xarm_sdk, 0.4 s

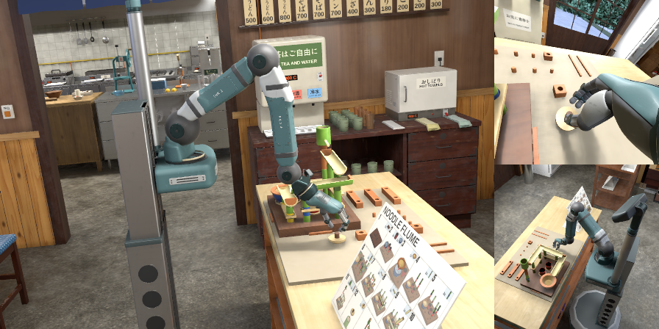R 514 -137 67, 24 24 -94, 71 -70 0, 24, tips 15 27 124, 24 66 125, 7 66 125. Base. Camera 108 -1681 736, 8 96 -27, 99 -11 -8
arm.set_servo_cartesian([514.2, -137.5, 67.4, -179.9, -19.8, 45.2])
arm.set_gripper_position(211)
arm.move_thumb(15.2, 27.2, 124.1)
arm.move_index(23.7, 65.7, 125.2)
arm.move_middle(6.6, 66.4, 124.9)
base.move(0.0, 0.0, 0.0)

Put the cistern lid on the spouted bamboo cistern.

arm.set_servo_cartesian([513.2, -137.7, 43.8, -179.8, -19.8, 45.2])
arm.set_gripper_position(166)
arm.move_thumb(15.2, 32.2, 124.1)
arm.move_index(23.7, 61.7, 125.2)
arm.move_middle(6.6, 62.4, 124.9)
